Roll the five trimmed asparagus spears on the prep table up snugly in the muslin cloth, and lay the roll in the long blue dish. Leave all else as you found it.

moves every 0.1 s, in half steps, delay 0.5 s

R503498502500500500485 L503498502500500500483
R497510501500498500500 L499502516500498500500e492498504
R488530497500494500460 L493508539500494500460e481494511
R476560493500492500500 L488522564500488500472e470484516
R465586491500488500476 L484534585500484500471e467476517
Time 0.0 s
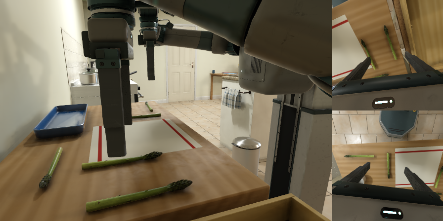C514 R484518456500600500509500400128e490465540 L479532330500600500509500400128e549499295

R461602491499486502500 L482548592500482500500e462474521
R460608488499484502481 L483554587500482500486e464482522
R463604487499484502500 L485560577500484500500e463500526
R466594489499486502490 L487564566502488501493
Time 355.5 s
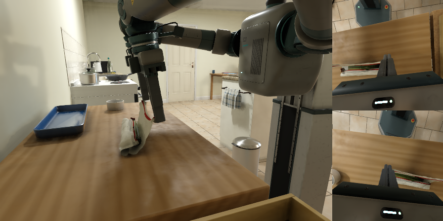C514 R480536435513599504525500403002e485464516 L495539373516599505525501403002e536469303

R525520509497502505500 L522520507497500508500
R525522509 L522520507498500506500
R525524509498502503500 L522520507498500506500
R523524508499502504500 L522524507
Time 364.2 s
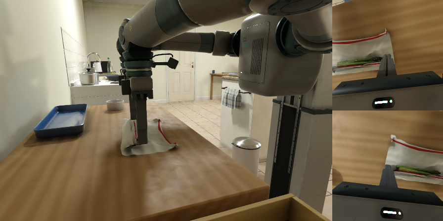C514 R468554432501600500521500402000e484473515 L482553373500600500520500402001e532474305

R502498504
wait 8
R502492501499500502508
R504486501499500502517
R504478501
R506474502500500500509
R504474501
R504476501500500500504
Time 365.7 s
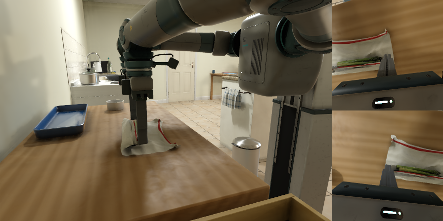C514 R468554433501600500521500402000e484473515 L482553373500600500520500402001e532474305

R504480501
R503484502
hold
hold
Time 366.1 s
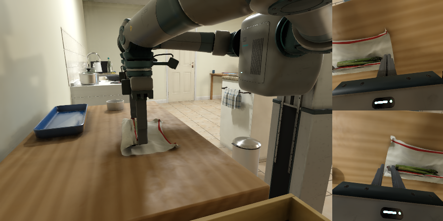C514 R468551433500600500521500402026e484472516 L482553373500600500520500402001e532474305

hold
hold
hold
R502504501500500500503
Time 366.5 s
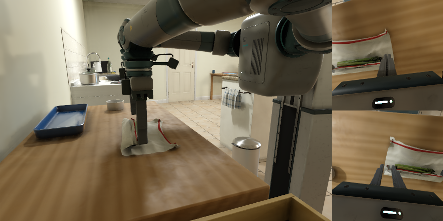C514 R468548432500600500521500402030e485470516 L482553373500600500520500402001e532474305

R501510503500500500496
R499516502
R497520501
R497522501
R499522502
R499520502
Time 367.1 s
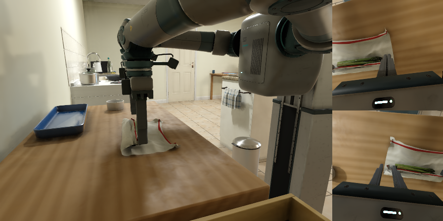C514 R468548432500600500521500402033e485470516 L482553373500600500520500402001e532474305

R500520500500500500503
R502518501
R502516501500500500497
R502510501
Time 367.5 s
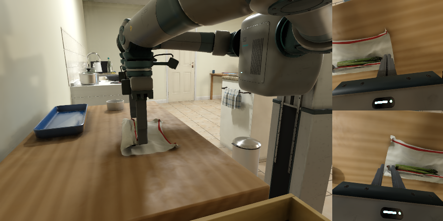C514 R468552432501600500521500402026e484472515 L482553373500600500520500402001e532474305

R502506501
hold
hold
R502500501500500500493
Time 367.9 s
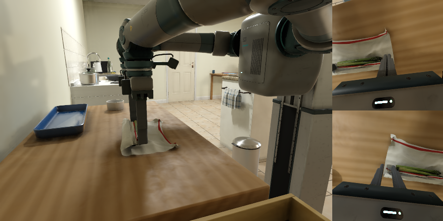C514 R467555432501600500521500402029e484474515 L482553373500600500520500402001e532474305

hold
R501498503500500500493
R502498504
R502498504499500502497
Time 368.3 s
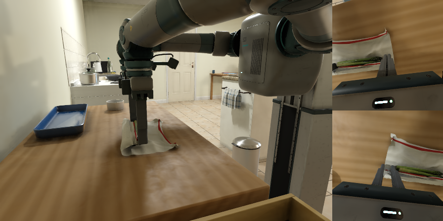C514 R467557432501600500521500402024e484475514 L482553373500600500520500402001e532474305

hold
R502498501500500500497
hold
hold
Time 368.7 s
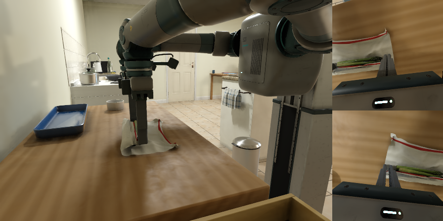C514 R467557432501600500521500402010e484475514 L482553373500600500520500402001e532474305

hold
hold
hold
R503494502 L503494502
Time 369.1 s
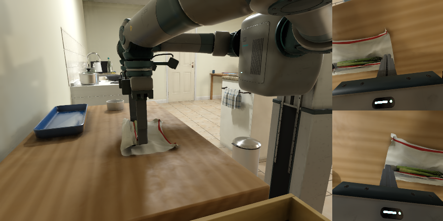C514 R467557432500600500521500402000e484475515 L482553373500600500520500402001e532474305

R503488502 L502488501
R502482501 L502482501
R501478503 L499478502
R499476502 L497476501
R497474501 L496476499
R498474499 L494476498499500497500
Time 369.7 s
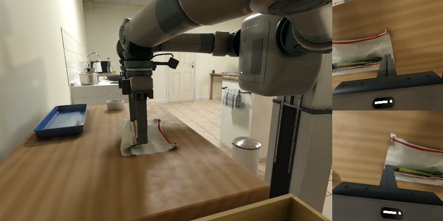C514 R467557432501600500521500402000e484475514 L482553373500600500520500402001e532474305

R497474498499500497500 L494476498501500496500
R496474499501500496500 L494476498501500496500
R493474500502500494500 L493476500501500496500
R490474501 L491478499501500496500
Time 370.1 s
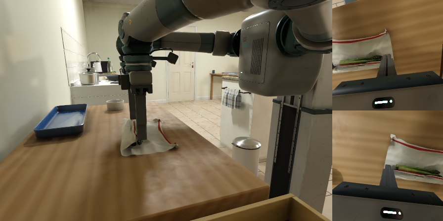C514 R467553432501600500521500402000e484474515 L482550373500600500520500402001e532473305

R488476499501500496500 L489480498501500496500
R490480501 L489484498501500496500
R493486500502500497500 L493488500
R497492501501500498500 L497492501
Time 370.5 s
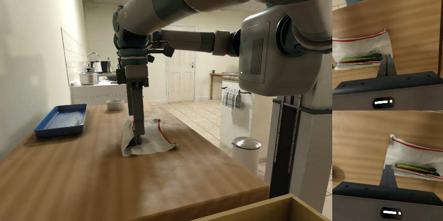C514 R466549432502600500521500402000e484472514 L480546372502600500520500402001e532472306

L499494502500500500500
hold
hold
hold
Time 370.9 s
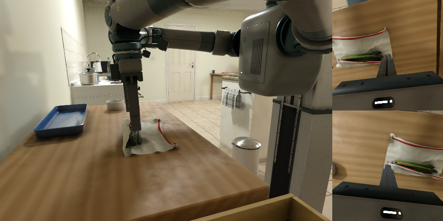C514 R464546431505600501521500402000e484470512 L478543372505600501520500402001e531470307

R503498502500506500500
R503498502500516500507e501492498
R506498502501526503500
R509500501501532503505
R511500502501536503500
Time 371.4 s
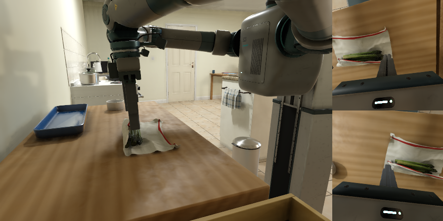C514 R464545431506600501521500402000e484470511 L478543372505600501520500402001e531470307

R508502503499536502503
R508502503499538502500
R507504500499538502503
R507504500501538503500
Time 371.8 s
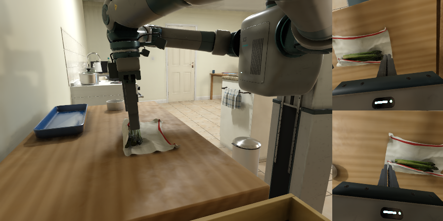C514 R464545431505600501513501401004e484469511 L478543372505600501520500402001e531470307

R506504502501538503503
R506504502501538503500
R506504502501538503504
R506504502501536503500
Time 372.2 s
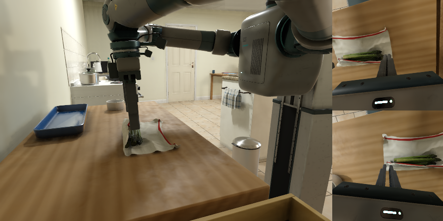C514 R465546431504600500492501400011e485468512 L478543372505600501520500402001e531470307

R506504502500536500500
R505506503500536500500
R505506503499538502506
R505506503501538503500
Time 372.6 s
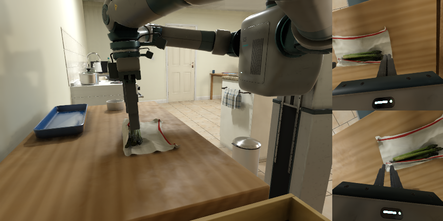C514 R466547431503600500470501405017e485467513 L478543371505600501520500402001e531470307

R505506503501538503500
R503506502501538503500
R503506502500538500500
R503504502500538500500
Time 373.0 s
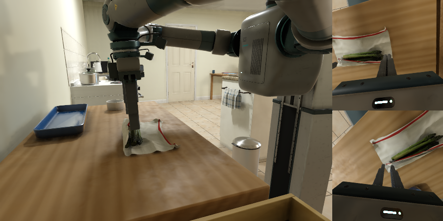C514 R467548431502600500450501413021e485467513 L478543372505600501520500402001e531470307

R503506502500538500500
R503508502500536500500
R502512501500536500500e499504494
R501518503500530500500e499506494
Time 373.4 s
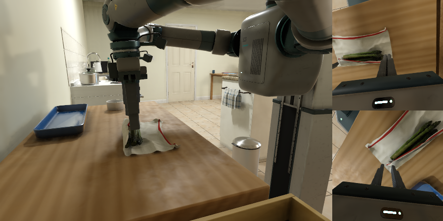C514 R467549431500600500432500427027e485467513 L478543372505600501520500402001e531470307

R501522503500524500500
R502528501
R502528501
R503522502
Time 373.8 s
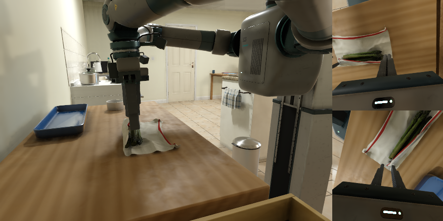C514 R467551431500600500417500444027e485467513 L478543372505600501520500402001e531470307

hold
hold
hold
R501498503499500502493
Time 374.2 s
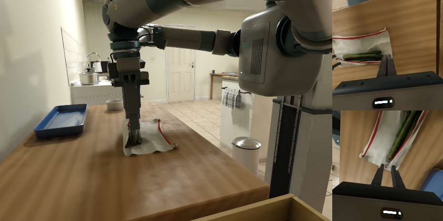C514 R467554431501600500410501457027e484469512 L478543372505600501520500402001e531470307

hold
hold
R502498501500500500497
hold
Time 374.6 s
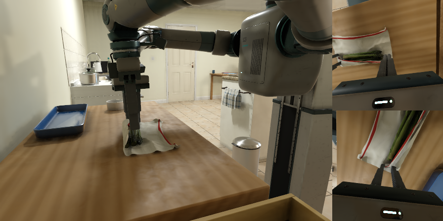C514 R467557431501600500410501457027e484470512 L478543372505600501520500402001e531470307

hold
R503498502
R503498502500500500493
hold
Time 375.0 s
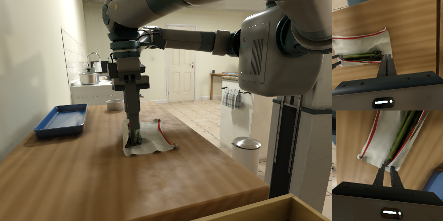C514 R467557431500600500410500457020e484470512 L478543372505600501520500402001e531470307

R501498503500500500497
hold
R502498501500500500497
R503498502
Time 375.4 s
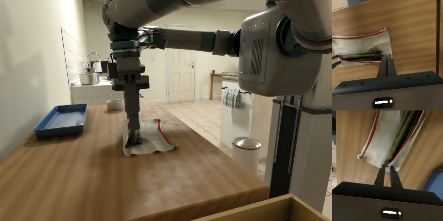C514 R467557431500600500410500457017e484470512 L478543372505600501520500402001e531470307

hold
hold
hold
R502498501500500500504
